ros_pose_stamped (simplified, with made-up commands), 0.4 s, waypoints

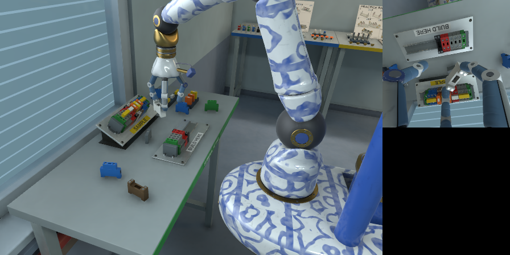R 453 -173 156, 1 0 -100, 73 68 1, 69, tips 0 -48 147, 35 19 147, -35 18 147. Base. Camera 185 648 551, 19 -85 -49, -97 -23 4
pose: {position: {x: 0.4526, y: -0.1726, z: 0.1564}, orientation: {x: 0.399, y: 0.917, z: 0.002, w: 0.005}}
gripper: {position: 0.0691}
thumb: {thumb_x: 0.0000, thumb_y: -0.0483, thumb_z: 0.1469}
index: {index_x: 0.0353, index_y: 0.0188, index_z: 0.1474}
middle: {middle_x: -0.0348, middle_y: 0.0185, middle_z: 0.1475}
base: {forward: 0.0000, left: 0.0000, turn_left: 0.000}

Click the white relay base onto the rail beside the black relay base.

pose: {position: {x: 0.4088, y: -0.2192, z: 0.1403}, orientation: {x: 0.123, y: 0.992, z: 0.000, w: -0.001}}
gripper: {position: 0.0546}
thumb: {thumb_x: 0.0000, thumb_y: -0.0490, thumb_z: 0.1464}
index: {index_x: 0.0295, index_y: 0.0175, index_z: 0.1469}
middle: {middle_x: -0.0298, middle_y: 0.0173, middle_z: 0.1468}
base: {forward: 0.0001, left: 0.0002, turn_left: 0.000}
